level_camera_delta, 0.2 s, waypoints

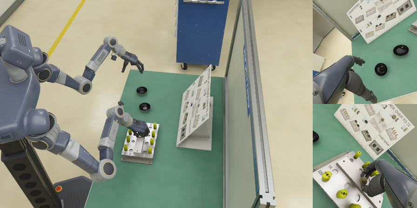R -111 1328 1041, 0 100 0, 99 0 12, 16, tips 9 32 123, 24 61 124, 6 65 125, -10 42 56, -22 41 52. L -172 1243 1477, 0 100 0, -100 0 3, 96, tips 15 12 123, 23 -106 124, 6 -106 125, -10 -40 66, -21 -39 60. Base. Camera 1394, -1 72 69, 100 2 0

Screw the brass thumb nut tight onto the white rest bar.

R500500499500502500485t514525490i498491497m499487494r500502499l500501499 L500499498500499500500t500500500i499500500m500500500r500500500l500500501 B500500500
